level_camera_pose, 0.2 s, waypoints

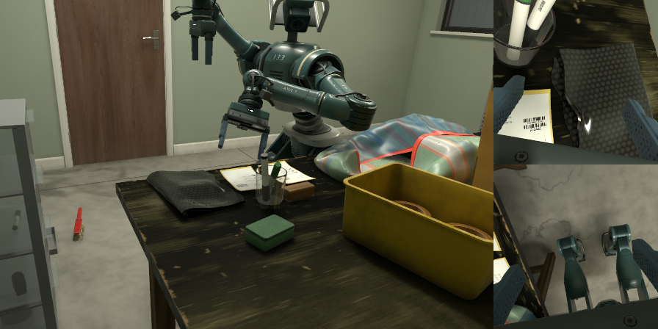R -145 136 1328, 0 100 0, -47 0 89, 110. L 2 329 978, -14 74 -66, -96 -27 -11, 101. Camera 450, 2 36 93, 100 -5 0
R464534582500600500453500589110 L500582495486574434404473489101

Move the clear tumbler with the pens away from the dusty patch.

L515581489498575434400494497110
